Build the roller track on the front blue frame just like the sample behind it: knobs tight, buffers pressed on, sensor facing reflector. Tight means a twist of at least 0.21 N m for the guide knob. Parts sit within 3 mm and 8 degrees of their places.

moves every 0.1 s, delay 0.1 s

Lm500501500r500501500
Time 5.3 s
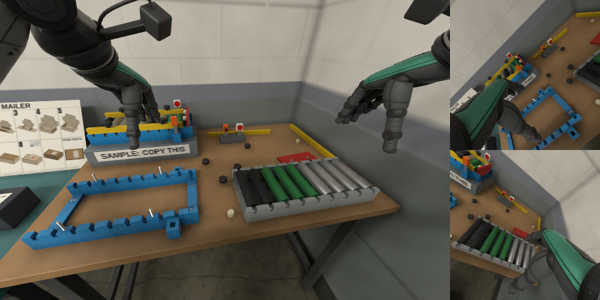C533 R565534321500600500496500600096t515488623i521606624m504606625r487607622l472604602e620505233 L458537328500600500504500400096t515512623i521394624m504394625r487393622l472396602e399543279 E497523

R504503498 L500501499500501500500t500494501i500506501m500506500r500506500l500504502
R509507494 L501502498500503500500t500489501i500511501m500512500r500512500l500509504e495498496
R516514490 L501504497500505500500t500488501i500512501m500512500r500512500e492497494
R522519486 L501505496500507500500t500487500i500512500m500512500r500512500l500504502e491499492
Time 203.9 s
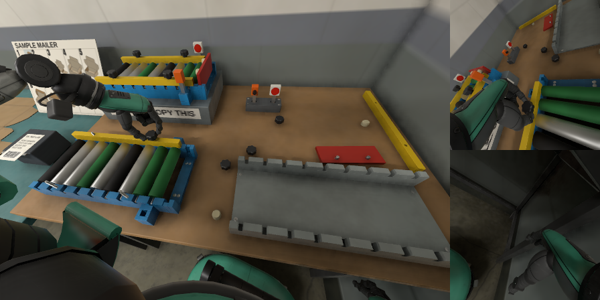C551 R581662236500600500540500592096t515488623i521606624m504606625r487607622l472604602e540575146 L442576331500600500413500450013t517472624i515432625m507456570r490459563l479460557e374533252 E524542

Lt496490498i504510497
Lt495489498i505511497
Lt494487498i505512497
Lt494486498i505512497
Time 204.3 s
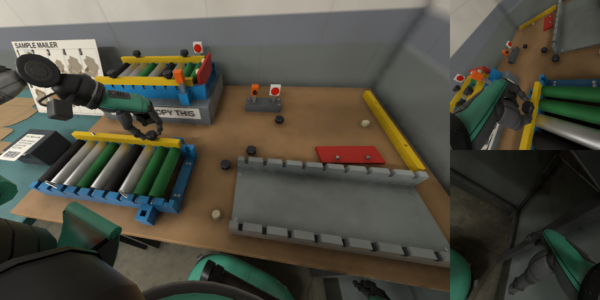C551 R580662236500600500540500592096t515488623i521606624m504606625r487607622l472604602e540575146 L442576331500600500414500450012t512471625i520433625m507456570r490459563l479460557e374533252 E524542

Lt495485498i504513497
Lt498485498i503514497
Lt500486498
Lt496498500i504502500
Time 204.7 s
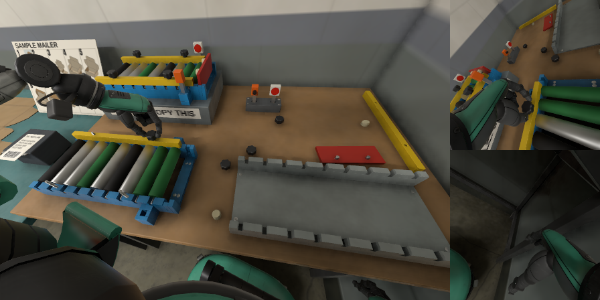C551 R581662236500600500540500592096t515488623i521606624m504606625r487607622l472604602e540575146 L442576331499600500414499450005t502467625i529437625m507456570r490459563l479460557e374532252 E524542

Lt495501500i504499500
Lt496503500i503497500
Lt502505500i498494500
Lt510508500i490492500
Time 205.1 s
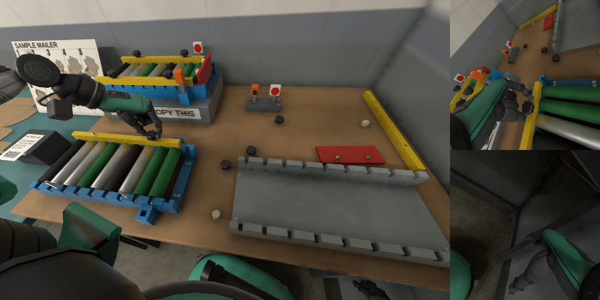C551 R580662236500600500540500592096t515488623i521606624m504606625r487607622l472604602e540575146 L442576331500600500414500450007t497468625i533436625m507456570r490459563l479460557e374532251 E524542

Lt517508500i484492500
Lt516506499i485495500
Lt510500499i492502500
Lt504493499i498509499
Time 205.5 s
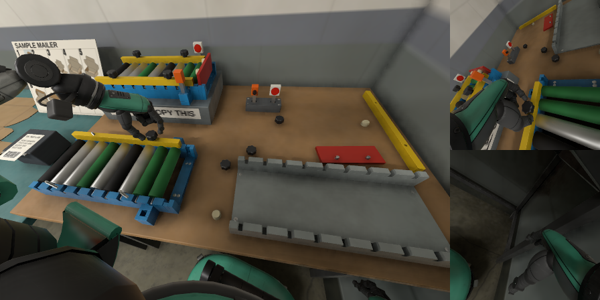C551 R580662236500600500540500592096t515488623i521606624m504606625r487607622l472604602e540575146 L442576331500600500414500450019t515475625i516427625m507456570r490459563l479460557e374533252 E524542

Lt501488498i501513498
Lt498489498i501511498
Lt497490498
Lt497490498i503510498
L500500500t496489497i505511497
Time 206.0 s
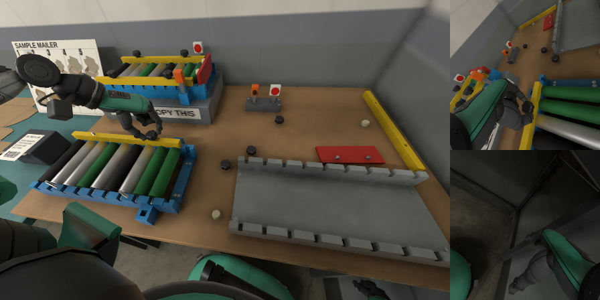C551 R580662236500600500540500592096t515488623i521606624m504606625r487607622l472604602e540575146 L442576331500600500413500450013t515472624i515432625m507456570r490459563l479460557e374533252 E524542

Lt495488498i506511497
Lt494487498i505512497
Lt495486498i504513497
Lt497485498i503514497
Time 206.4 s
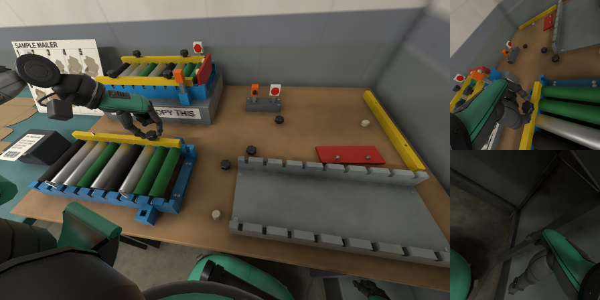C551 R580662236500600500540500592096t515488623i521606624m504606625r487607622l472604602e540575146 L442576331500600500414500450010t507470625i523433625m507456570r490459563l479460557e374532252 E524542

Lt499485498i502513497
Lt495496500i503503500
Lt495500500i504500500
Lt495502500i504498500
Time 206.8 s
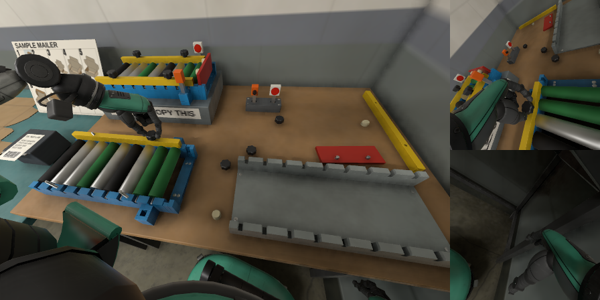C551 R580662236500600500540500592096t515488623i521606624m504606625r487607622l472604602e540575146 L442576331500600500414500450004t499465625i530437625m507456570r490459563l479460557e374532251 E524542

Lt500504500i501496500
Lt507508500i493492500
Lt515509500i486492500
Lt517508500i483494500
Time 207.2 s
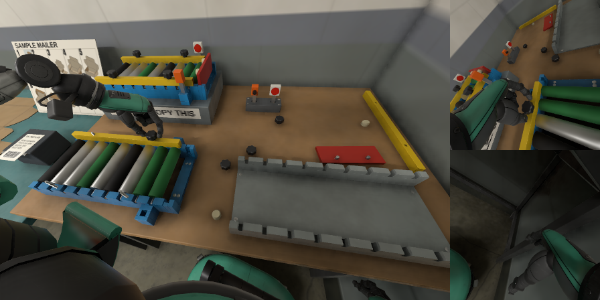C551 R581662236500600500540500592096t515488623i521606624m504606625r487607622l472604602e540575146 L442576331500600500414500450012t502471625i528431625m507456570r490459563l479460557e374533251 E524542

Lt513502499i489499499
Lt506495499i495506499
Lt502489498i500511498
Lt500488498i501512498
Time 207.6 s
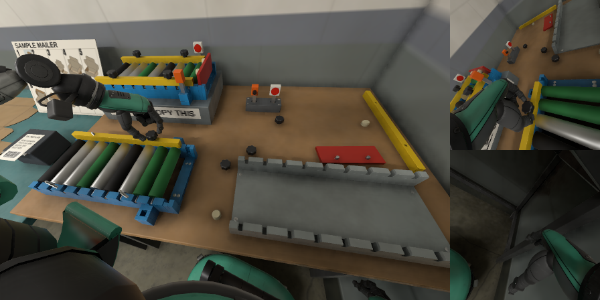C551 R580662236500600500540500592096t515488623i521606624m504606625r487607622l472604602e540575146 L442576331500600500414500450015t516473624i515431625m507456570r490459563l479460557e374533251 E524542

Lt498490498i502511498
Lt497490498
Lt496489498i504511498
Lt495488498i506511498
Lt494487497i506512497
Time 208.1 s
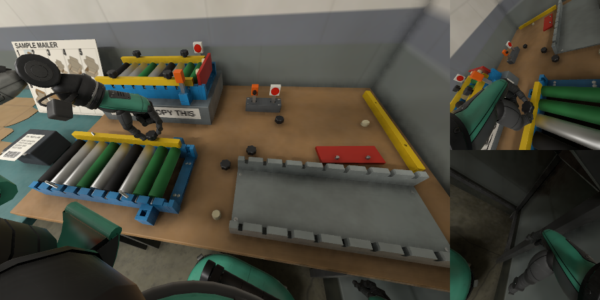C551 R580662236500600500540500592096t515488623i521606624m504606625r487607622l472604602e540575146 L442576331500600500414500450013t513472625i517432625m507456570r490459563l479460557e374533252 E524542

Lt494486498i505513497
Lt496485498i504514497
Lt498485498
Lt501486498i500512497
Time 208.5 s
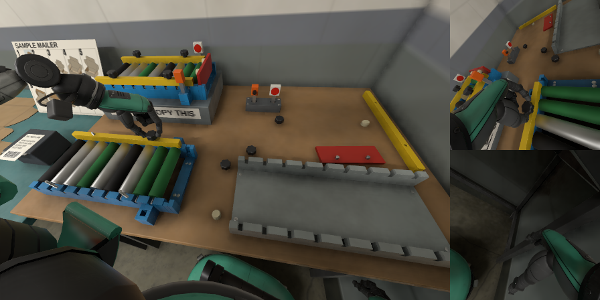C551 R580662236500600500540500592096t515488623i521606624m504606625r487607622l472604602e540575146 L442576331500600500414500450006t503468625i527436625m507456570r490459563l479460557e374532252 E524542

Lt496499500i503501500
Lt495502500i505498500
Lt497503500i503497500
Lt503506500i497493500
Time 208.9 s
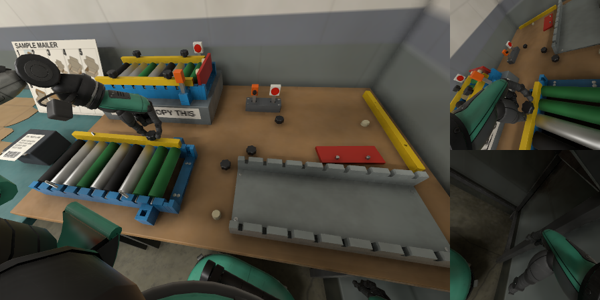C551 R580662236500600500540500592096t515488623i521606624m504606625r487607622l472604602e540575146 L442576331499600500414500450006t497467625i532437625m507456570r490459563l479460557e374532251 E524542

Lt512509500i489492500
Lt517508500i483493500
Lt515504500i486497500
Lt509498499i493503499
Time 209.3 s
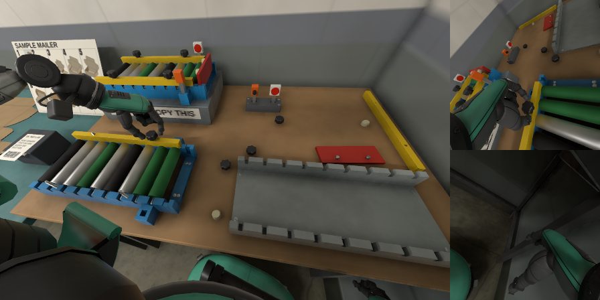C551 R580662236500600500540500592096t515488623i521606624m504606625r487607622l472604602e540575146 L442576331500600500414500450018t511475625i519428625m507456570r490459563l479460557e374533252 E524542

L500500500t503491498i499509499
Lt501488497i501512498
Lt498489498i502511498
Lt497490498
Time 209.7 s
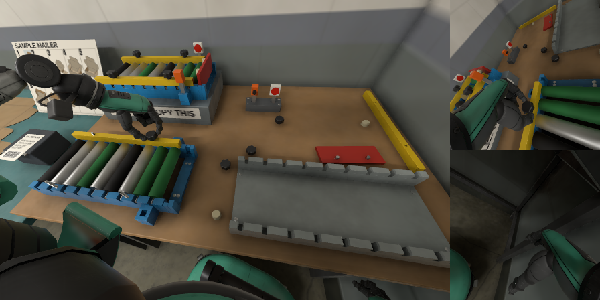C551 R581662236500600500540500592096t515488623i521606624m504606625r487607622l472604602e540575146 L442576331500600500414500450013t517472624i515432625m507456570r490459563l479460557e374533252 E524542

Lt496490498i503510498
Lt495489498i504511498
Lt495488498i506512498
Lt495487498i506512497
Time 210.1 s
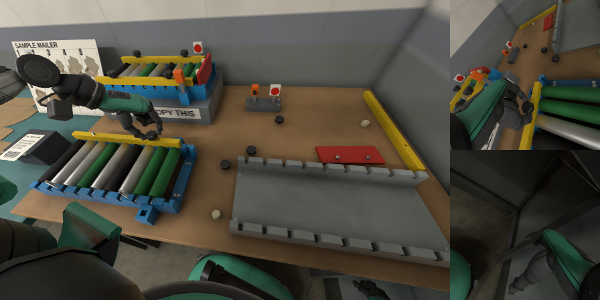C551 R580662236500600500540500592096t515488623i521606624m504606625r487607622l472604602e540575146 L442576331500600500414500450012t512471624i519432625m507456570r490459563l479460557e374532252 E524542

Lt496486498i505513497
Lt497485498i502513497
Li500513497
Lt496497500i503502500
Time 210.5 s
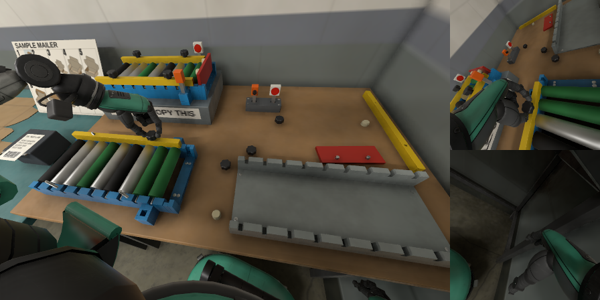C551 R580662236500600500540500592096t515488623i521606624m504606625r487607622l472604602e540575146 L442576331500600500414500450005t502467624i528437625m507456570r490459563l479460557e374533252 E524542

Lt495501500i505499500
Lt495502500i504497500
Lt500505500i499495500
Lt509508500i492492500
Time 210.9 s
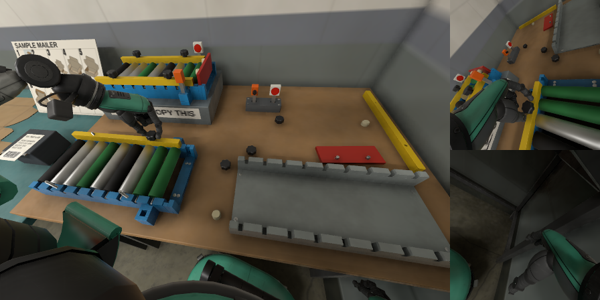C551 R580662236500600500540500592096t515488623i521606624m504606625r487607622l472604602e540575146 L442577331500600500414500450006t496467624i533436625m507456570r490459563l479460557e374532251 E524542

Lt517509500i485492500
Lt517507500i484494500
Lt511501499i490500499
Lt505493499i497507499
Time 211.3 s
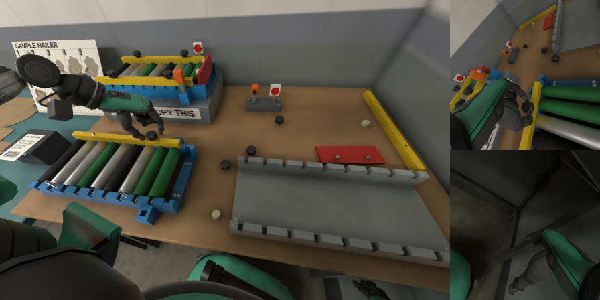C551 R580662236500600500540500592096t515488623i521606624m504606625r487607622l472604602e540575146 L442577331500600500414500450020t514476625i516427625m507456570r490459563l479460557e374532251 E524542

Lt502488498i501512499
Lt498488498i501512498
Li501510498
Lt497490498i503510498
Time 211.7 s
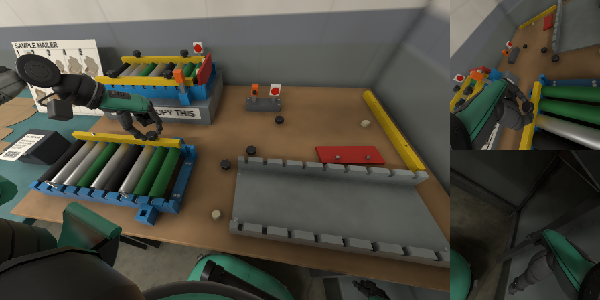C551 R581662236500600500540500592096t515488623i521606624m504606625r487607622l472604602e540575146 L442576331500600500414500450013t516472624i515432625m507456570r490459563l479460557e374532252 E524542

Lt496489497i505511497
Lt495488497i506511497
Lt494487498i505512497
Lt495486498i504513497
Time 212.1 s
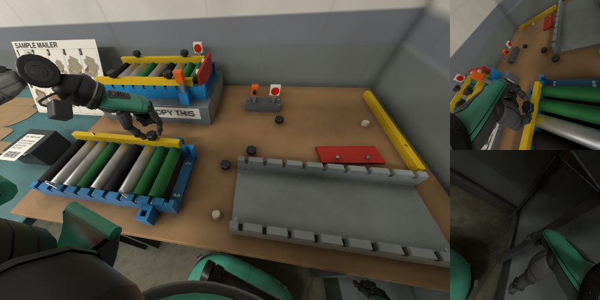C551 R580662236500600500540500592096t515488623i521606624m504606625r487607622l472604602e540575146 L442577331500600500414500450011t510471624i521433625m507456570r490459563l479460557e374532251 E524542

Lt496485498i503513497
Lt499485498i502513497
Lt496496500i504503500
Lt495499500i504501500
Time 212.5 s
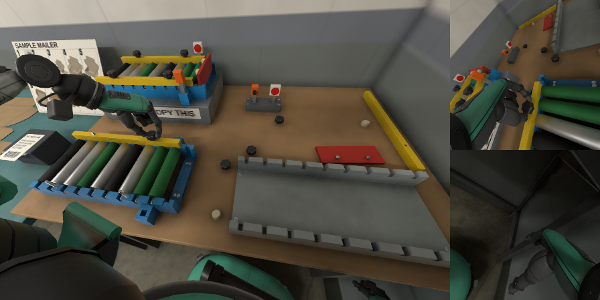C551 R581662236500600500540500592096t515488623i521606624m504606625r487607622l472604602e540575146 L442576331499600500414500450005t501466624i529437625m507456570r490459563l479460557e374532252 E524542

Lt495502500i504498500
Lt498503500i501497500
Lt505507500i495493500
Lt513509500i487492500
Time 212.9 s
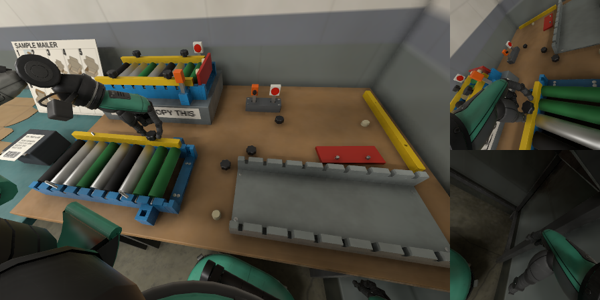C551 R580662236500600500540500592096t515488623i521606624m504606625r487607622l472604602e540575146 L442577331500600500414500450008t497468625i532435625m507456570r490459563l479460557e374532251 E524542

Lt518508500i483493500
Lt514503499i488498500
L500500500t508496499i495504500
Lt503490498i500511498
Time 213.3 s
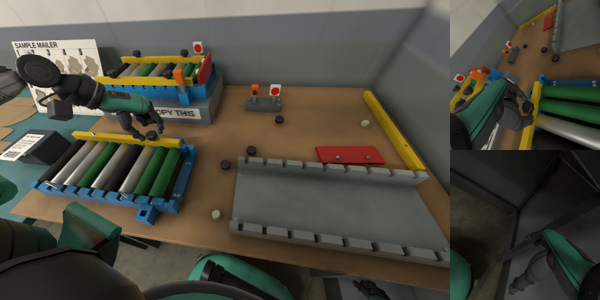C551 R580662236500600500540500592096t515488623i521606624m504606625r487607622l472604602e540575146 L442577331500600500414500450018t515475624i515428625m507456570r490459563l479460557e374532251 E524542

Lt501488498i501513498
Lt498490498
Lt497490498i502510498
Lt496490497i504510497
Lt495489498i505511497
